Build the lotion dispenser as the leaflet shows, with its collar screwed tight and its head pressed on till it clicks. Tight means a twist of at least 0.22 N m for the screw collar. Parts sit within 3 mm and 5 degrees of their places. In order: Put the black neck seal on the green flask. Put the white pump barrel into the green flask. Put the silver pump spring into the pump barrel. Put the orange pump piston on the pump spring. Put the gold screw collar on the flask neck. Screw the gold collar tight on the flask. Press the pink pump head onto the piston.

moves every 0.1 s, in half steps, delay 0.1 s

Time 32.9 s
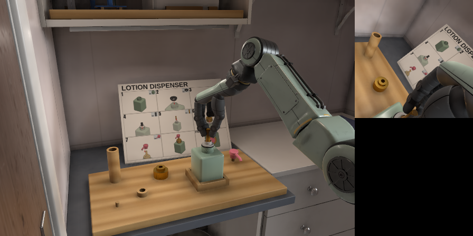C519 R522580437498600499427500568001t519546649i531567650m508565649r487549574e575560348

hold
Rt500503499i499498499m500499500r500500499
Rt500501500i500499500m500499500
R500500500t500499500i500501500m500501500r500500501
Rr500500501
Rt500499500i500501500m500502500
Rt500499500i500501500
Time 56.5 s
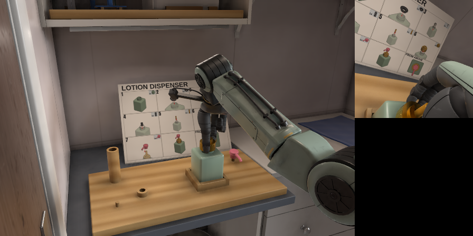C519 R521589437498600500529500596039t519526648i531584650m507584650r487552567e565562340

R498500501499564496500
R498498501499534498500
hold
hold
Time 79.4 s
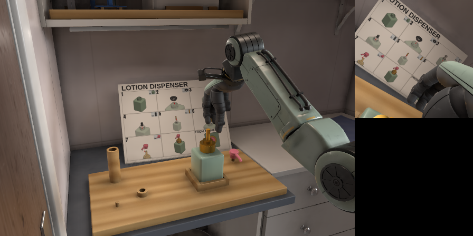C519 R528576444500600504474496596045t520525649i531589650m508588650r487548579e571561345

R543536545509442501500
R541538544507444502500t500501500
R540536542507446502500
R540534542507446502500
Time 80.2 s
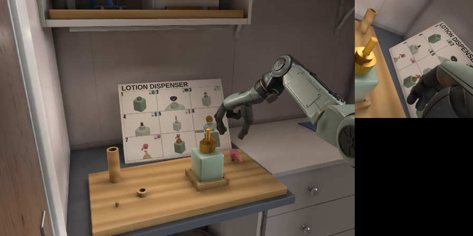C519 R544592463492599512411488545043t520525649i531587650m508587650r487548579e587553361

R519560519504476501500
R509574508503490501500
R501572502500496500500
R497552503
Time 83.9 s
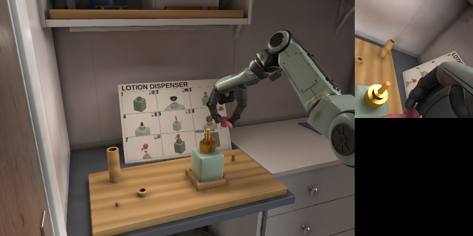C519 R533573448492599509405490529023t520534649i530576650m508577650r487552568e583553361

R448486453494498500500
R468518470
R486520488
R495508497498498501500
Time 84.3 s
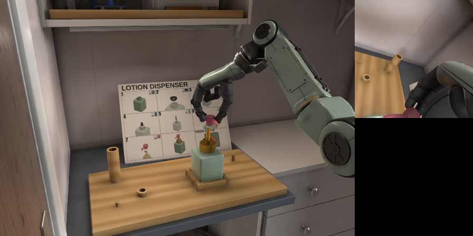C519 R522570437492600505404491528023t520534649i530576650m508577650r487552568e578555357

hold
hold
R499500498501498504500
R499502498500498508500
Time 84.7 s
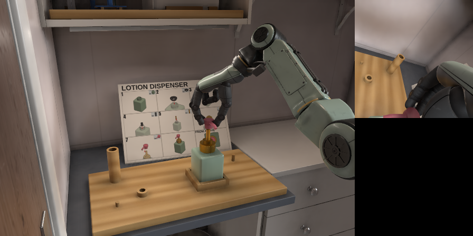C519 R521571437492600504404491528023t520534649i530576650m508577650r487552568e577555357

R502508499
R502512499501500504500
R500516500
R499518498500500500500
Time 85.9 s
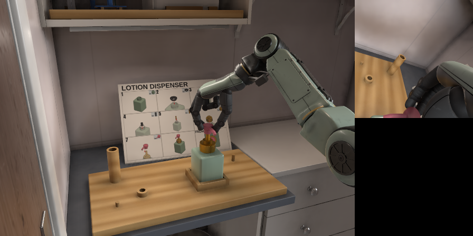C519 R521575437488599505404487526023t520534648i530576650m508577649r487552568e579557355

R500498500
R500494500
R500490500
R500490500
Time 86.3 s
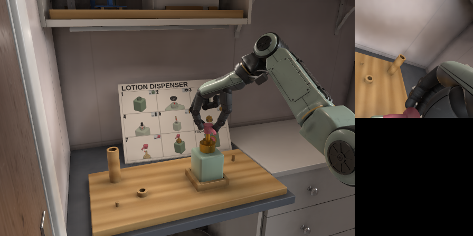C519 R521575437488599505404487527023t520534648i530576650m508577649r487552568e579557355

hold
hold
hold
R500494500
R500492500
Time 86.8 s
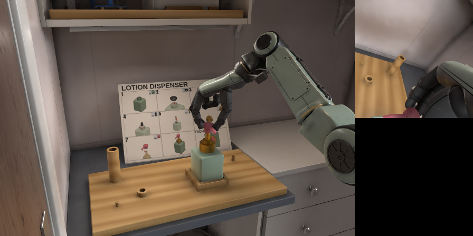C519 R521574437488599505404487526023t520534648i530576650m508577649r487552568e579557355

hold
hold
hold
R501502497
R501508497t500509498i500495499m500496499
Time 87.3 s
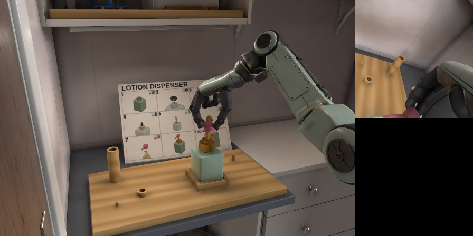C519 R521573437488599505404487526023t520534648i530576650m508577649r487552568e579557356

R500506500t500503500i500498500m500499500
R500504500t500499500i500501500m500501500
hold
Rt500499500i500501500m500501500
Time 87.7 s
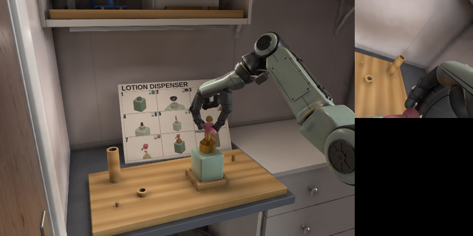C519 R521575437488599505404487526025t519533649i531577650m508578650r487552568e579557355

Ri500501500m500501500
R499494498t500497500i500504500m500503500
R500474500t500493500i500507500m500507500r500499503
R504450499500502500500i500508500m500507500r500499506
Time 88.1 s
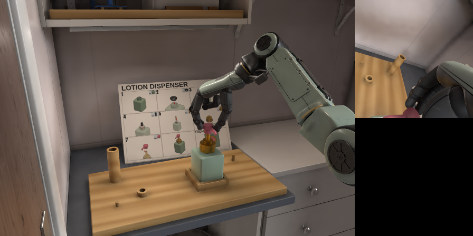C519 R521574437488599505404487527028t519531649i531579650m508579650r487552568e579557355

R519436494500510500500t500496500r500499506
R538436486500520500500r500499507
R555450481500528500500m500501500r500499505
R564466478498532501500r500498505
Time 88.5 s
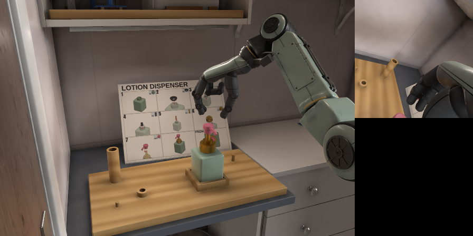C519 R525562435488599506407487534042t519525649i531586650m508586650r487550574e580556356

R566476477498534501500
R564480478499534498500r500499502
R554482483499528498500
R538486488497520499500
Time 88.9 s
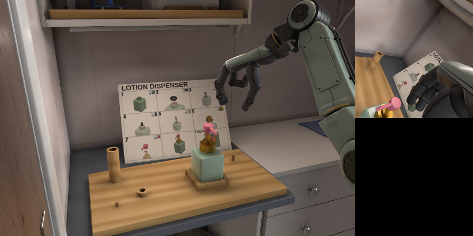C519 R540555431490599509418486556042t519525649i531587650m508587650r487548579e585561350

R519494494497512499500
R506500498
hold
hold
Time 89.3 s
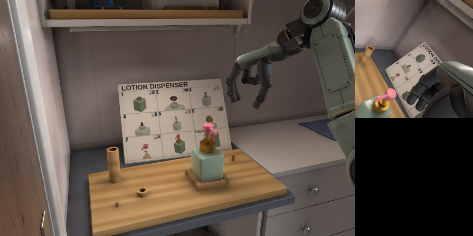C519 R545553429491599509425487564042t519525649i531587650m508587650r487548580e586562349

hold
hold
hold
hold
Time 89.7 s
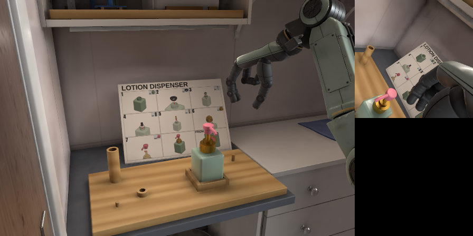C519 R545553429491599509425487564042t519525649i531587650m508587650r487548580e586562349

hold
hold
hold
hold
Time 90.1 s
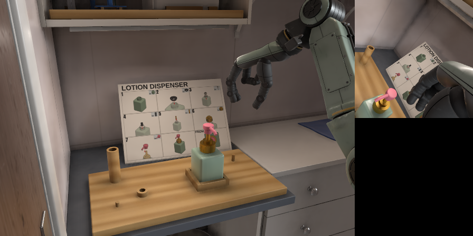C519 R545554429491599509424487564042t519525649i531587650m508587650r487548580e586562349

done
